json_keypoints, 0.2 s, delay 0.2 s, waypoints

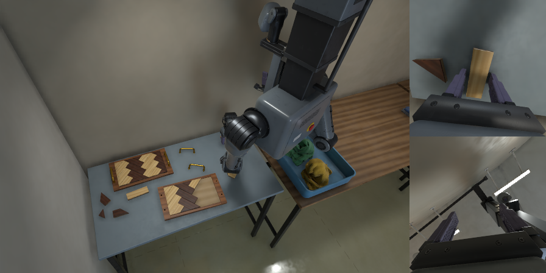R 267 -229 557, 17 13 98, -8 99 -12, 94. L 358 -75 21, 0 1 -100, 32 95 1, 52. Camera -336 798 1305, 48 -46 -75, -66 -75 4
{"right": {"points": [247.0, -245.5, 440.0, 271.7, -285.7, 564.2, 262.5, -172.9, 550.2]}, "left": {"points": [358.4, -75.3, 141.1, 369.9, -40.4, 21.3, 347.0, -109.0, 20.9]}}

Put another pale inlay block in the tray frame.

{"right": {"points": [246.6, -245.5, 440.1, 271.1, -285.8, 564.2, 262.3, -173.0, 550.3]}, "left": {"points": [358.6, -75.3, 141.3, 369.6, -41.8, 21.5, 347.7, -107.5, 21.1]}}
